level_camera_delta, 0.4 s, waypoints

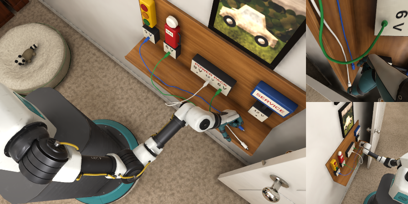R 256 1067 230, 54 69 -49, 60 10 80, 50, tips 15 0 124, 15 88 125, 6 43 74, -10 41 66, -22 39 60. Base. Camera 1105, -7 95 32, 100 7 0

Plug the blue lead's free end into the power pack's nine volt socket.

R506501532508503494474t500519500i500481500m500500500l500500500 B500500500
